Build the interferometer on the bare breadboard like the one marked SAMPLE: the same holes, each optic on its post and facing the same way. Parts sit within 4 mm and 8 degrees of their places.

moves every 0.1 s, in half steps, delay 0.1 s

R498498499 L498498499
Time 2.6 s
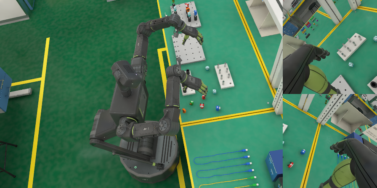C556 R515853482500600500599500485096t515488623i521606624m504606625r487607622l472604602e475829414 L520864581500600500401500515096t515512623i521394624m504394625r487393622l472396602e440855617

hold
Li501500500r500511501l500502501
Li502500500m501500500r500542494l502524507
Li502500500m502500500r502563467l506554496
Lr503550448l507561468
Ll505538455
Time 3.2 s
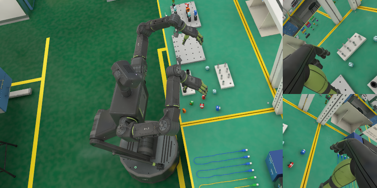C556 R515853482500600500599500485096t515488623i521606624m504606625r487607622l472604602e475829414 L520864581500600500401500515096t515512623i523395624m505394625r488450602l476438605e440855617

Ll501511465
Ll500500486
Lt500499500i501501500m500501500r500500495l500499494
R492498484e493494490 L496506492500504500500t500488501i500515501m500512500
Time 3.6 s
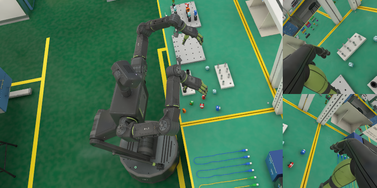C556 R515853482500600500599500485096t515488623i521606624m504606625r487607622l472604602e475829414 L520864581500600500401500515096t515512623i523395624m506394625r490460570l478462563e440855617

R482498467500504500500e480484470 L490522483500508500500i500515501
R474496441500506500500e462472447 L486544472500514500500t500486501i500513500m500512500
R465494420500508500500e440464426 L482562464500520500500t500488500i500511500m500512500
R460496406500508500500e436474418 L481574459500526500500t500487500i500512500m500512500
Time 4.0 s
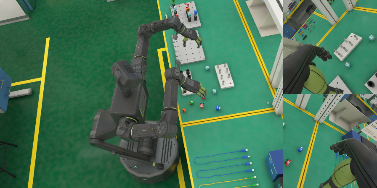C556 R511853473500600500598500482096t515488623i521606624m504606625r487607622l472604602e467824402 L518871577500600500403500523073t515498624i523411625m506408625r490460566l478461560e442867618

R459498400500508500500e444498417 L480580456501528498500t500488500i500512500m500512500
R460500399500510500500e437502420 L483582455500526500500t500489500i500510500m500512500
R460498399500510500500e431504425 L482580457500526500500t500491500i500505500m500505500
R460498399499510502500e434516427 L480578460502528501500t500498500i500503500m500505500
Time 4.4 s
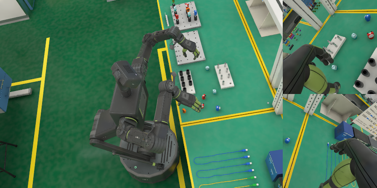C556 R502853451501600500597499475096t515488623i521606624m504606625r487607622l472604602e453824384 L514890568500600500409500542043t515483624i523426625m506423625r490460566l478461560e446889615

R460502399499510502500e439528431 L478580459502526501500t500497500m500503500
R459502400499510502500 L482578460500524500500t500496499i500504499m500504499l500500499
R459498400500508500500 L488572466500520500500t501484497i499509499m500508498r500500497l501499498
R459496400500508500500 L491560476500516500500t500494499i500503500m500503499r500499499l500500499
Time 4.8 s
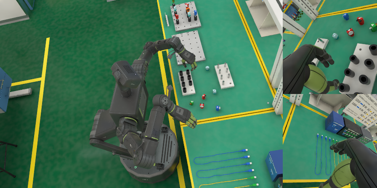C556 R494853429500600500595500468096t515488623i521606624m504606625r487607622l472604602e439832369 L510907559500600500419500559034t515478624i523429625m506428625r490460566l478461559e443904610

R459498400499510502500 L493542485500510500500t500504501i501496501m501498501r500500501l500500501
R459500400499510502500 L496524492
R457498399500510500500e428548462
R457496399500510500500 Li500499500
